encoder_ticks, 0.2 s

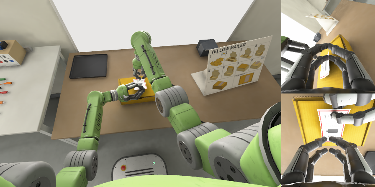R joints -13 21 43 38 46 -129 -32, 601 -80 872, 0 -1 -100, -1 100 -1, 4, tips 19 -10 146, 18 10 147, -18 9 146, -18 -9 146. L joints -5 -16 43 56 101 -81 -34, 508 -68 862, 26 -94 -24, -61 3 -79, 0, tips 18 4 145, 18 -5 145, -18 -2 144, -18 7 144. Torso joints 706. Base. Camera 99 -9 1535, 49 -7 -87, -13 -99 0
1901,2285,2541,2483,2570,583,1689,4,19,-10,146,18,10,147,-18,9,146,-18,-9,146,1992,1871,2532,2685,3197,1126,1664,0,18,4,145,18,-5,145,-18,-2,144,-18,7,144,706,0,0,2048

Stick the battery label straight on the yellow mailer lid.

1901,2285,2541,2483,2570,583,1689,4,19,-9,147,18,10,147,-18,10,147,-18,-9,147,1995,1885,2547,2660,3186,1099,1755,1,18,-24,125,18,34,112,-18,34,114,-18,-30,115,706,0,0,2048
